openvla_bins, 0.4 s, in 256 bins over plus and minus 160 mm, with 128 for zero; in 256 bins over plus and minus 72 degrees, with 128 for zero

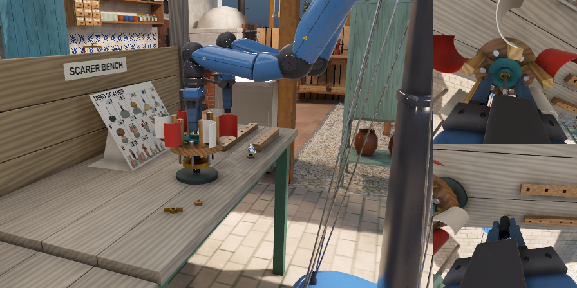R 41 -148 1455, 2 96 27, 18 -27 95, 23. L -68 -62 1261, 2 96 28, 17 -27 95, 52. Base. Camera 464, -2 -96 -27

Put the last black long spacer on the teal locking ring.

128 128 128 128 128 128 32 126 83 107 128 127 128 141 128 128 128
